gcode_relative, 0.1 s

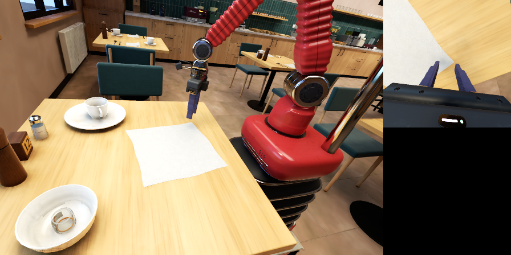R 400 -154 64, 1 0 -100, -55 -83 0, 48. Camera 644 538 462, -29 -79 -54, -96 25 15

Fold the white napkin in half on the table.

G91 G1 X-0.8 Y-1.0 Z-8.8 A0.0 B0.0 C0.0 S35.0
